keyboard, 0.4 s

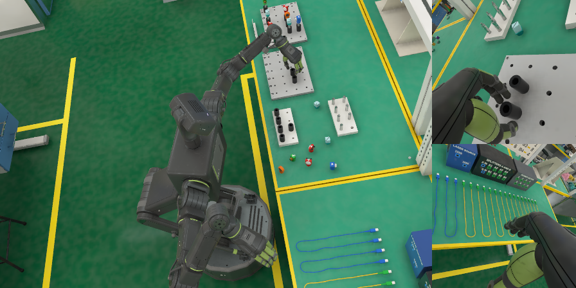R -128 1418 495, 0 100 0, 88 0 -48, 96, tips 15 -12 123, 21 106 124, 4 106 125, -13 107 122, -28 104 102. L 66 1697 1503, 0 100 0, -77 0 64, 37, tips 15 -21 124, 24 -73 125, 7 -72 125, -10 -40 64, -22 -39 59. Camera 1750, -16 83 54, 98 19 0

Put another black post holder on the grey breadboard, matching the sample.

L> d1 r68 w1 ring 0 0 2
